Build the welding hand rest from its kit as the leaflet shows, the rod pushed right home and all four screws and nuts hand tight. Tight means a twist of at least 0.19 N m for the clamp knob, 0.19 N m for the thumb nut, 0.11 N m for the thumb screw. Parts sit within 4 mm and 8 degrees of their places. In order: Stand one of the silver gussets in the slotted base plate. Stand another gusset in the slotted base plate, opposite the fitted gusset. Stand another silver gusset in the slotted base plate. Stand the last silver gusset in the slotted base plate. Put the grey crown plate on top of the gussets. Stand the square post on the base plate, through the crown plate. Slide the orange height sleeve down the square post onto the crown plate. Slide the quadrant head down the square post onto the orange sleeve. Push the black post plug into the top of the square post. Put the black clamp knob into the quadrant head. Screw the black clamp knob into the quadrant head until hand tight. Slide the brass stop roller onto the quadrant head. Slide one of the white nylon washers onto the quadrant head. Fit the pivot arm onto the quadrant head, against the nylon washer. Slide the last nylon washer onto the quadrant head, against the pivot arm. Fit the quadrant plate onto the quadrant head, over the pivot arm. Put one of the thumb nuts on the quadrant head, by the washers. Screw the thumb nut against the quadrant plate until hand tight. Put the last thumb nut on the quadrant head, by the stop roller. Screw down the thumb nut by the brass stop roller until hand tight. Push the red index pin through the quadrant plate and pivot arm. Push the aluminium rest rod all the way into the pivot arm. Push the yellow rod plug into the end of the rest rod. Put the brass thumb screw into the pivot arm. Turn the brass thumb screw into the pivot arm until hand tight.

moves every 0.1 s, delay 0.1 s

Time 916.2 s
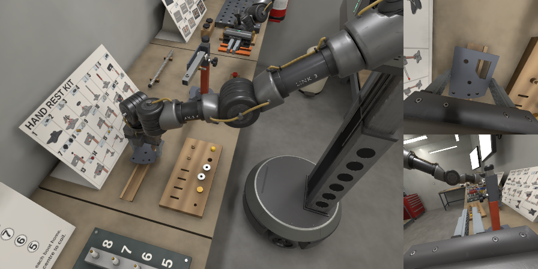C550 R525636467467500405405499533010e593601567 L451685385499600500596501472084e522613372

L501486487496498513500
L503485488496499515500
L505486490497500515500
L506486492498501514500
L507487494498502514500
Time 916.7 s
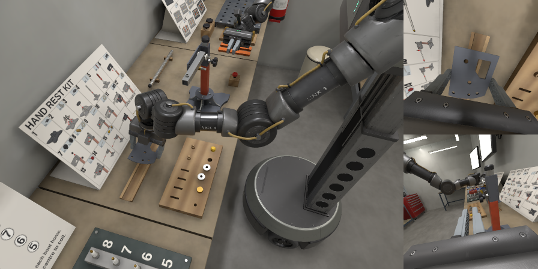C550 R525636467468500405405499532010e593601567 L452678380476597494594522474084e535626366

L508487495498502514500e529522484
L510487496498503514500
L510485497499503514500
L512485498499504514500
L513486499499504514500
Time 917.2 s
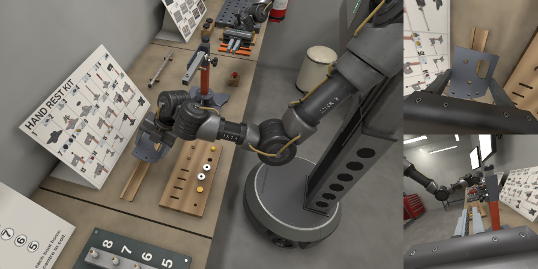C550 R525636467467500405405499533010e593601567 L456672378454588493585542469084e548636358

L516487501500504514500
L519487503500505514500
L523488505501505513500
L525489507501506513500
L527489510502506513500
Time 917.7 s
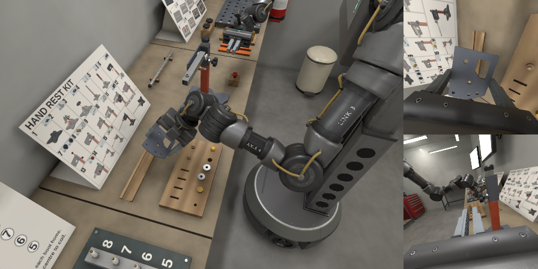C550 R525636467468500405405499532010e593601567 L465666379435576496571560463084e561637340

L528488512502506513500e510474449
L528488513503506513500
L528489513504507513500e507483473
L527488513504506513500
L526488515504505513500
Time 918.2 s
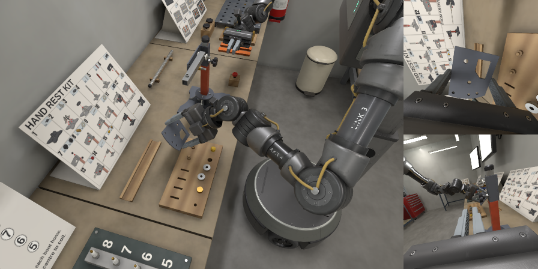C550 R525636467467500405405499533010e593601567 L479661385420560508552575459084e566626318

L526487518505505513500
L527486521505505513500
L528485526506505512500
L529485531507505512500
L528486535508505512500
